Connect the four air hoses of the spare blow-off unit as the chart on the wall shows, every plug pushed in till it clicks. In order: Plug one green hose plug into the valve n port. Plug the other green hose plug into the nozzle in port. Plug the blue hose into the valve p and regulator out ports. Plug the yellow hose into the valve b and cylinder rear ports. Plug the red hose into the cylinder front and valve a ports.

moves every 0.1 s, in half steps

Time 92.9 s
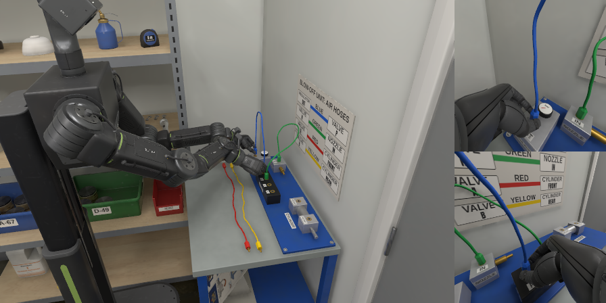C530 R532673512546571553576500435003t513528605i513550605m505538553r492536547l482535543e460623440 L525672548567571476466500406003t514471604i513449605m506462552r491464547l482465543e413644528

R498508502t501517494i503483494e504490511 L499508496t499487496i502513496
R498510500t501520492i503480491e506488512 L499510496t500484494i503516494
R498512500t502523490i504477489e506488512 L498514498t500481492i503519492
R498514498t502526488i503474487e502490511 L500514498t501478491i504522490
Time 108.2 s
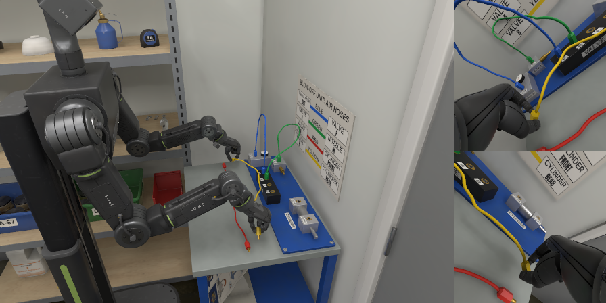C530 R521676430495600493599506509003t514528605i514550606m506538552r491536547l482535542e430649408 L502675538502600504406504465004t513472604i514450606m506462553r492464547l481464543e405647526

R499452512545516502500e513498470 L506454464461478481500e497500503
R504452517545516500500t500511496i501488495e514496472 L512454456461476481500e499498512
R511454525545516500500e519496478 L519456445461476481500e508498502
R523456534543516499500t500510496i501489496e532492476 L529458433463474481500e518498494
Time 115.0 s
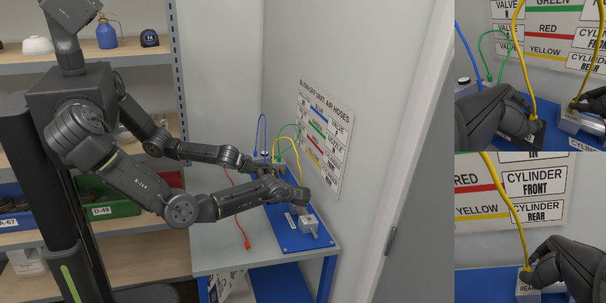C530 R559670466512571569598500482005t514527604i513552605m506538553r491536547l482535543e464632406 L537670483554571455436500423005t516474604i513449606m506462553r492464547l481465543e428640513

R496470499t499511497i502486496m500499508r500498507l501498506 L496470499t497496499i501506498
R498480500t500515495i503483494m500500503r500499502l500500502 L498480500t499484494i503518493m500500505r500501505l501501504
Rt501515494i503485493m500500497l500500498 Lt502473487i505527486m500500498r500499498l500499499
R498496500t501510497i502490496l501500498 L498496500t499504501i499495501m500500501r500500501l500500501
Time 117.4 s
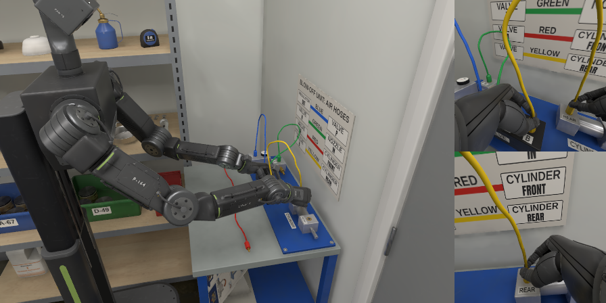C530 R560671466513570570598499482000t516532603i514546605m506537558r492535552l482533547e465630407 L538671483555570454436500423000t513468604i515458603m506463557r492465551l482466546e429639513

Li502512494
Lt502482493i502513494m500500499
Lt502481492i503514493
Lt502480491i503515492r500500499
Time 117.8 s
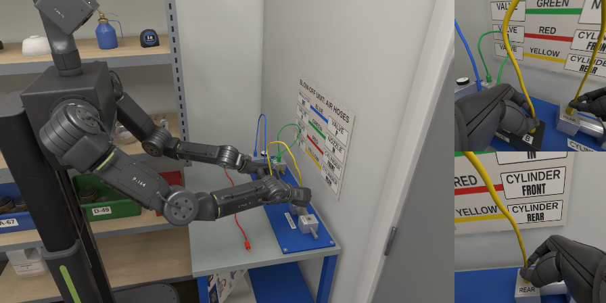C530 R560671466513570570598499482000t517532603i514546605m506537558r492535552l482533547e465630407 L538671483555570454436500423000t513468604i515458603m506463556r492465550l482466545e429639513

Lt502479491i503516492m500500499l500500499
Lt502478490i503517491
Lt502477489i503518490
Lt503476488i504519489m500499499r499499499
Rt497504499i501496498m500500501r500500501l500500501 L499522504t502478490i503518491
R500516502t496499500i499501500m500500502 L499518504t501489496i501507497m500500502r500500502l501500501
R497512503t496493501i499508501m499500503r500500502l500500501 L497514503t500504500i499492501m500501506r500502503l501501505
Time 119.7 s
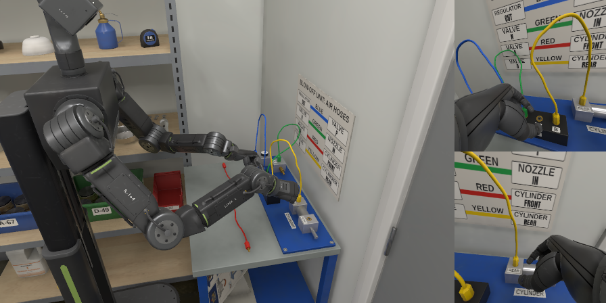C530 R547662457514582555599492487013t513521605i513557605m505537562r492534556l482533550e454638393 L525662491547582466430511429012t512478605i513443605m506463562r492466555l482468550e421641525

R414496470453492491500 L439498544546516514500
R418500471453494491500 L442502548546514514500
R423502470451494489500 L443504553549512511500
R427504469452496487500 L445508555549510509500
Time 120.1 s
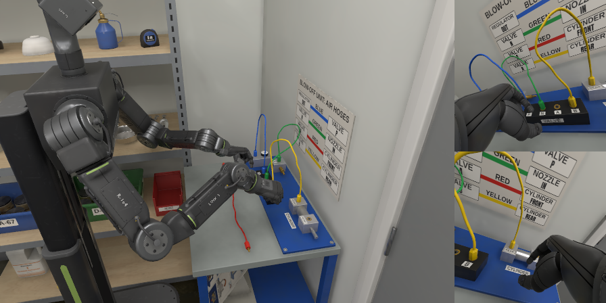C530 R533662451518593531598483494013t513521605i513557605m505537562r492534556l482533550e448640387 L514662499538592487423523440012t512478605i513443605m506463562r492466555l482468550e417640533

R431508470452498485500 L446510558550510507500e467496538
R435510469454498484500 L448512558550508507500e458506523
R442516468454500484500 L451516561550508507500e449514507
R446518467453500483500 L455520564550506507500e444520495
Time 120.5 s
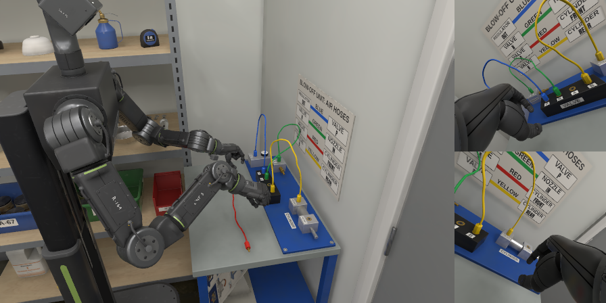C530 R523663445526596507596473500013t513521605i513557605m505537562r492534556l482533550e443642382 L506664509534593511419535452012t512478605i513443605m506463562r492466555l482468550e410641538

R452522469453502483500e466514498 L459522565549504511500e443522487
R456524469454502487500e458520513 L461526565546504514500e450518487
R461526471454504494500e457524525 L467526564545504520500e462514487
R467526472454504502500e462522532 L471528563541504526500e474510490
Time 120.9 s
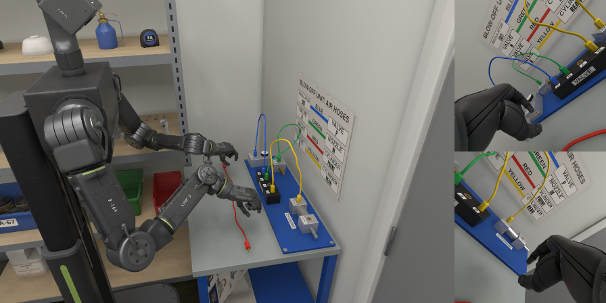C530 R516667439534593483594467507013t513521605i513557605m505537562r492534556l482533550e437644383 L499668520528590533415539464012t512478605i513443605m506463562r492466555l482468550e402644536

R475528474453504508500e466520540 L476528562538502531500e484508488
R481530473454502512500e466522552 L476528560535502535500e490506488
R485530474455502517500e462522561 L481528559532504538500e497506487
R487530475456502521500e461522571 L483526556530506540500e501506486
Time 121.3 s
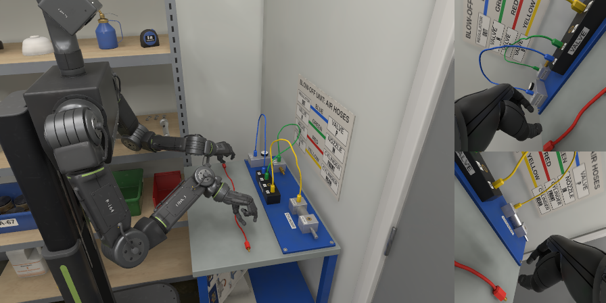C530 R513671434529587460596474513013t513521605i513557605m505537562r492534556l482533550e431648390 L495672530512586550408529473012t512478605i513443605m506463562r492466555l482468550e400645535

R491530477459500526500e467516575 L486528552525506543500e508504483
R493530478460500530500e475512576 L487528550523506544500e512504482
R497530479462498530500e481508576 L489528549523506544500e517504481
R498530481465498529500e486504571 L491528547521506542500e517504479
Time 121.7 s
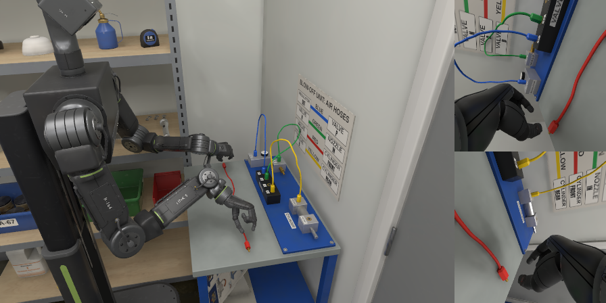C530 R512676430517579441598492517013t513521605i513557605m505537562r492534556l482533550e426650401 L493677539495579561403510479012t512478605i513443605m506463562r492466555l482468550e401646532

R497530485470498526500e490500561 L493526541518506537500e516506475
R496528489475498519500e495498548 L493526531514506530500e512506474
R498524491485498513500e497498530 L494522519510504519500e506506475
R497516493e501500515 L496516509e503506476
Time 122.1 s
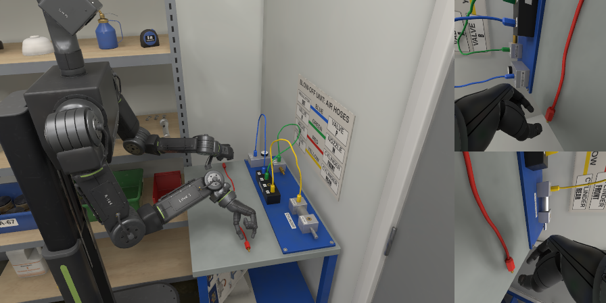C530 R512680428508571430598506518013t513521605i513557605m505537562r492534556l482533550e424650409 L491681545483572568402494482012t512478605i513443605m506463562r492466555l482468550e403646528

L497508503503502505500e501506478
R498504498 Le500506482
L498500500
hold
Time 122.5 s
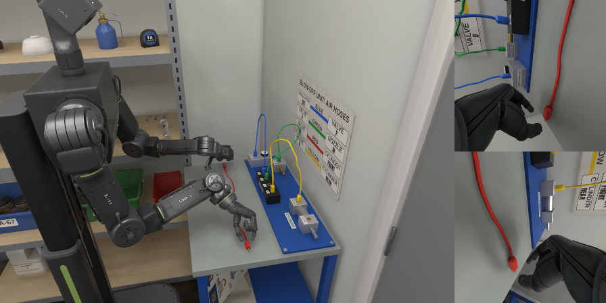C530 R511682427508571430598508518013t513521605i513557605m505537562r492534556l482533550e424650410 L491682546482570569402492483012t512478605i513443605m506463562r492466555l482468550e403647525

hold
hold
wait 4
R500510498 L497508497
R500520498498502500500 L497518495500502500500
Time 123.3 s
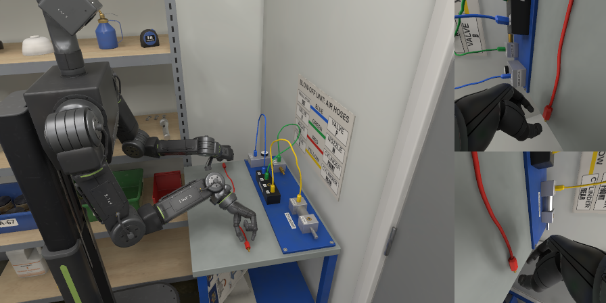C530 R512682427508571430598508519013t513521605i513557605m505537562r492534556l482533550e424650410 L491682546482570569402492483012t512478605i513443605m506463562r492466555l482468550e403648525

R500530498 L497528495500504498500
R498534500 L497532495
R498530500 L498530498
R498526500t500503500i500498500 L498526498t500497500i500502500
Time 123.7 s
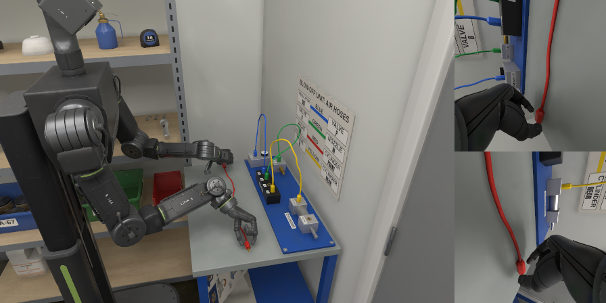C530 R512687427507570429598508517013t513521605i513557605m505537562r492534556l482533550e425650410 L491687545483570569402492484012t512478605i513443605m506463562r492466555l482468550e402648525

Rt500505500i500495500 L498518500t500495500i500504500
R498510498t500505500 Li500504500
Rt500505500i500495500 L498504500t500495500i500504500
Rt500505500i501494500 Lt500495500i500505500
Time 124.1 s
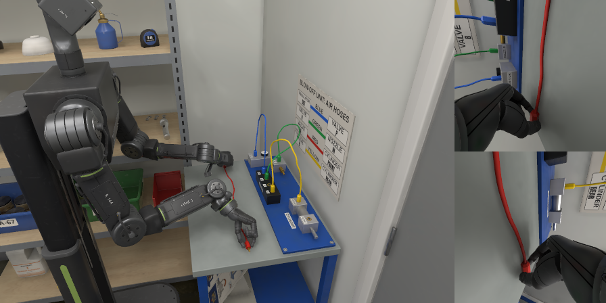C530 R512689427507570429598508518006t513526605i513553606m505537562r492534556l482533550e425650410 L491689545484570569401493485006t513474605i513446605m506463562r492466555l482468550e402648524

Rt500501500i501497500 Lt500495500i501505500
R498504498t501509497i502490497m500500499r500500499l500500499 Lt501496499i501505499
Rt502517494i503483493m500500497r500500497l500500498 Lt501488495i502513495m499500498r500500498l501499498
Rt502523491i504477490 Lt503480491i504521491m500500497
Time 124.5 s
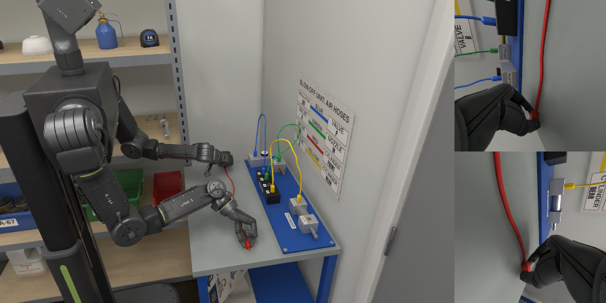C530 R512689427508570429598507518003t513528605i513551606m505537561r492534555l482533549e425650410 L491689545484570569401493485003t512472605i513447606m506463561r492466555l482467550e402648524

Rt502521491i504479490m500500497l500500498 Lt503479491i504522491r500500497l501500498
Rt502522491i504478491m500500497r500500498l501500498 Li504521491m500500497l500500498
R496504499502500502500r500500498 Lr500500498
R496502499505500503500m500500497r500500498l500500498 L498500498494500499500m500500497r500500498l500500498
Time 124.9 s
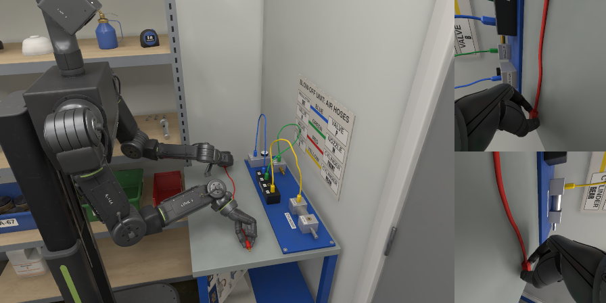C530 R512689427507570429598507518002t513529604i513550605m505537558r492534552l483533547e425650410 L491689545484570569401493485001t513470604i513449605m505463558r492466552l482467547e402648524

R497500497510500502500 L498498498488498497500r500500498
R498496498518502502500i504478490m500500498r500500498l500500498 L499494496479498493500m500500497r500500498l501499498
R499492496528504502500m500500498r500500498 L499488496472496489500
R499486496536504502500 L497482493465494484500t501483494i503518493m500500498r500499498l500499498
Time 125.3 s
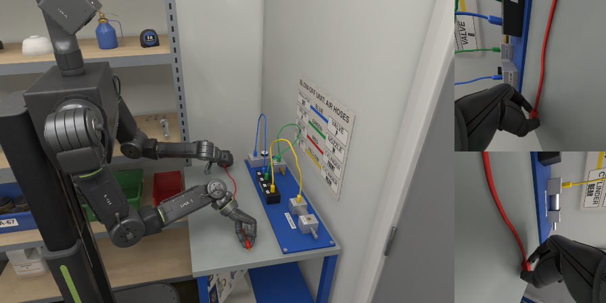C530 R512689427506574433598507518002t513529604i513550606m505537555r492533550l482533545e424650410 L491689545485575564401494484001t513470604i513449605m506463555r492466550l482466545e401648525

R497480495541506501500 L497476493461492481500t500490496i502511496m500499498
R497474495543506499500t502515495i502485494m500501498r500501499l500501499 L498470489460490477500t500492497i502509497
R499470496543508499500t501510497i500490496 L501468488460488477500r500499499l500499499
R503466497543510499500 L503466486461486475500
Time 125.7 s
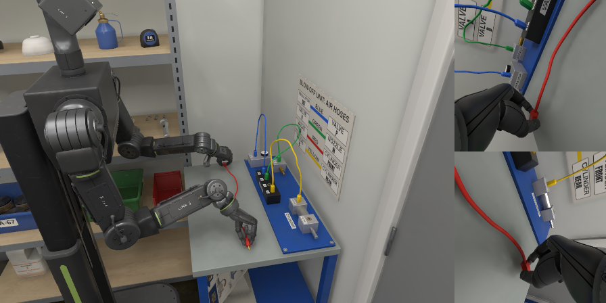C530 R512686427504588453599504515003t513528605i514551606m505538553r492534548l482534544e421651408 L491685543492589544402502480003t513471604i514449605m506462553r492465548l482465543e397648525

R509464498544512498500r499501499l500501499 L509464486463484475500i501509497
R516462500544512498500t502511497i502490497 L516464485463484475500
R522462501544514498500 L522462484465482476500e504500499
R528460502544514498500 L527462481465480476500e511496507
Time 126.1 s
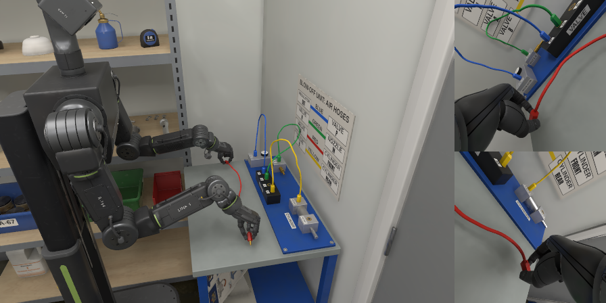C530 R514680428502597476600501510004t514528605i513551605m505538552r491535547l482535543e422651408 L494680540502597524405510470003t513471604i513449605m506462553r492465547l482465543e396649523

R530458503544516498500e528496496 L529460482466476476500e516498504
R530456503542518497500r500501499e531496482 L530460478466474476500e519498498
R526456502540518497500e531496472 L529458474466474476500e519498498
R520456500540518497500e525496469 L525456469466472476500e517498498
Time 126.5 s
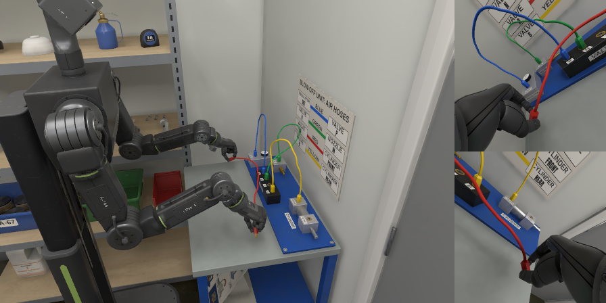C530 R519674429502600498600498500004t514528605i514551605m505538552r491536547l482535543e426650407 L499674536513599507412515455003t513471604i513449605m506462553r492465547l482465543e399649524

R518456502540520495500e522496468 L522458464466472476500t501489497i501510497r499499499e513498495
R520458504540520495500e521496470 L520458457468470476500t501487496i502512496e513500489
R525462508540520497500e527494473 L521462451468468476500t501485495i502514495e516500485
R542464512538520496500t499511496e541490472 L525464442470468479500t501488496i502512496e522500484
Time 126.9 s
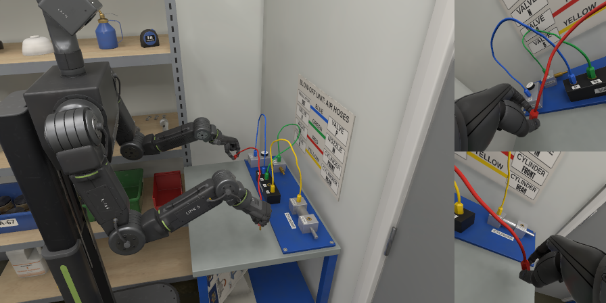C530 R522668431505598519599497489004t514528605i514551605m505538552r491536547l482535543e429649402 L504668530526596493423517439002t513471604i513449605m506462553r491464547l482465543e401648522

R560470514538522496500e556484470 L533468438470468479500t501486495i502515495e532496487
R580476518536522496500e570476471 L544474432470468479500t502484494i503517494e542494485
R596482520536522494500t501513496i502487496e578470472 L553480430470466479500t502481493i504519493e550492480
R605488524535520491500t501515495i502485495e584464474 L562488426472466477500t502479491i504520491e556492459
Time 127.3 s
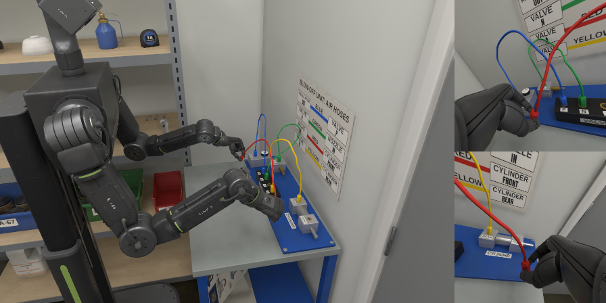C530 R534664434509592537597499477003t513528605i514551606m505538552r491536547l482535543e439646398 L511664519539591484437513423002t513471604i516449605m506462553r491464547l482465543e406648520

R609496525535520489500t501517494i502483493e581462487 L569492423472468477500
R605502524536520488500t502519493i503481492e571464502 L573498420473468475500t504480491i499520490e559488427
R599506522536520488500t502521491i504479491e563466510 L574504418473470475500i504520491e563482438
R587510522534520485500t502522490i503479490e551470518 L570508415475470476500e565476455
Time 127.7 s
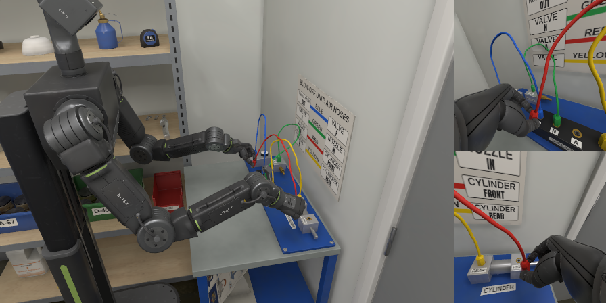C530 R549663439517584551595500468003t513529605i516550606m505538552r491536547l482535543e451641397 L521663509551583480452509413002t512470604i513449605m506462553r491464547l482465543e416646510

R573512521530518486500e543474518 L566510418477472476500e567470468
R553514518525514487500t503522491e533480516 L555512428480476479500e560470479
R536512514517510489500e524484510 L541512444483482484500e550474487
R519510508510506494500 L524510465488490489500e535480498
